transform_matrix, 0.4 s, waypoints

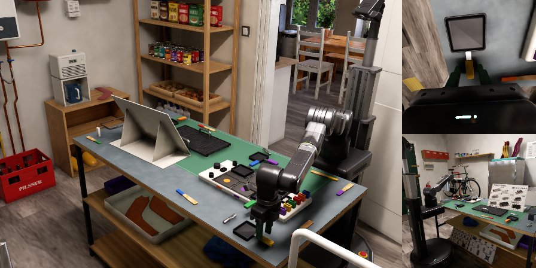R 815 146 39, 0 0 -100, -100 -1 0, 40. Base. Camera 1712 745 875, -64 -65 -40, -71 70 1
matrix: 0.006 -1.000 0.004 0.815 -1.000 -0.006 0.000 0.146 0.000 -0.004 -1.000 0.039; gripper: 0.040
base: 0.000 0.000 0.000

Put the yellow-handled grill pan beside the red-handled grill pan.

matrix: 0.007 -1.000 -0.007 0.814 -1.000 -0.007 -0.002 0.146 0.002 0.007 -1.000 0.017
